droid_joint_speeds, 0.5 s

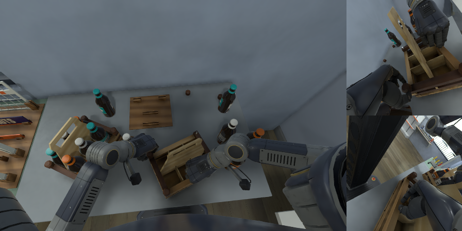R joints 76 58 -141 111 74 -40 -74, 210 -104 87, 9 5 -99, -36 93 1, 0, tips 15 36 124, 16 57 126, 6 44 74, -9 40 67, -21 39 59. L joints -44 -22 22 114 28 -62 -35, 307 67 112, 1 -1 -100, -58 82 -1, 15, tips 17 -26 124, 15 -67 125, 7 -45 70, -10 -42 62, -22 -40 56. Torso joints 750. Base. Head -6 60. Camera 96 -7 774, 50 -5 -87, -10 -99 0

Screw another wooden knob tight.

[0.00, 0.00, 0.00, 0.00, 0.00, 0.00, 0.00, 0.99, 0.000, 0.000, 0.000, -0.002, 0.002, -0.001, 0.000, 0.000, 0.000, 0.000, 0.000, 0.000, 0.000, 0.000, 0.000, 0.00, 0.00, 0.00, 0.00, 0.00, 0.00, 0.00, 0.80, -0.002, 0.002, 0.000, 0.000, -0.002, 0.000, -0.001, 0.001, 0.006, 0.000, 0.002, 0.003, 0.000, 0.000, 0.002, 0.000, 0.000, 0.000, 0.000, 0.00, 0.00]
